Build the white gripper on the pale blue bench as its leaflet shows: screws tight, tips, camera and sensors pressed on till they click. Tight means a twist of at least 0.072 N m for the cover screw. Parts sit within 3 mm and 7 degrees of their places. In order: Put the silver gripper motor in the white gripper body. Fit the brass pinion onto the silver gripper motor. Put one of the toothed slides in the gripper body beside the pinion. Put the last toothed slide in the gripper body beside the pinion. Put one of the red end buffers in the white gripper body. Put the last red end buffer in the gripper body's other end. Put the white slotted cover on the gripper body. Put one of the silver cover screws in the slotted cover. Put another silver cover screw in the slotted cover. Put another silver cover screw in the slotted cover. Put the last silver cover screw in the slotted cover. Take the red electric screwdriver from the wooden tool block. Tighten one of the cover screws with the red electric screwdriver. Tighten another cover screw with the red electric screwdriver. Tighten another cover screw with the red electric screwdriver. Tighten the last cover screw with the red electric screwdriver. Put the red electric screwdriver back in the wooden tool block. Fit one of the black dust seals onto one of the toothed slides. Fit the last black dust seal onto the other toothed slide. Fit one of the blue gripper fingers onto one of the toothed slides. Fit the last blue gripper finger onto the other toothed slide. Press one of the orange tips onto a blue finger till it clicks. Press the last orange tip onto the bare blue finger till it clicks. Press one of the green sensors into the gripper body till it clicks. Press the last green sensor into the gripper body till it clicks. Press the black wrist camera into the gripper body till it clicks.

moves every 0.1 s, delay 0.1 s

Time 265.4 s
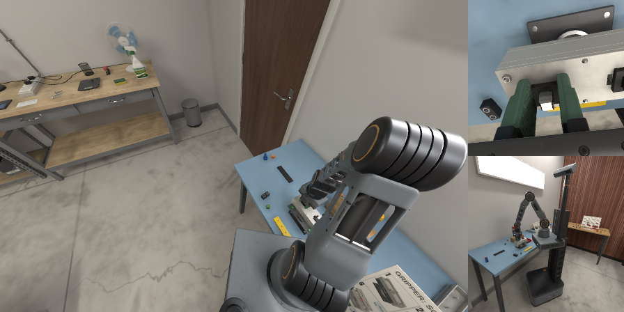C550 R586674323501600500544500410025e570548291

hold
hold
R500501500500500500514
R500501500500500500509
hold
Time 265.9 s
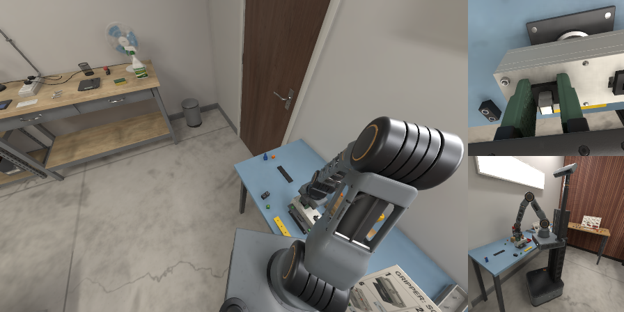C550 R586675323501600500544500410027e570548292

R500500500
hold
hold
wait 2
R500488500
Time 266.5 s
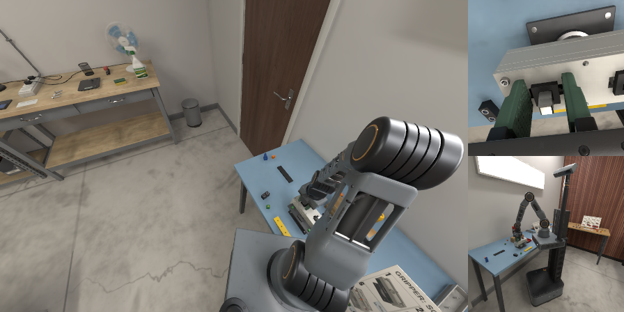C550 R586675323501600500544500410034e570548292

R499476501500499500503
R498468504500498500503
R495470510500495500503
R490484524500489500503
